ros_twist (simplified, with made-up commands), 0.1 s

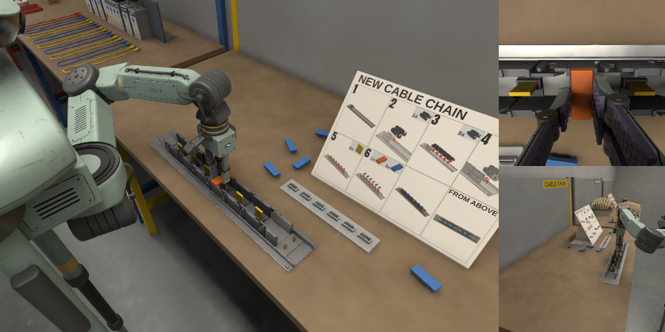R 515 9 67, 0 0 -100, 0 100 0, 21. Base. Camera 185 -506 643, 47 57 -67, 75 -66 -4

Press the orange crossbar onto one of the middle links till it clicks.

twist: {linear: {x: 0.000, y: 0.000, z: 0.000}, angular: {x: 0.00, y: 0.00, z: 0.00}}
gripper: {position: 0.032}
cmd_vel: {linear: {x: 0.000, y: 0.000}, angular: {z: 0.00}}
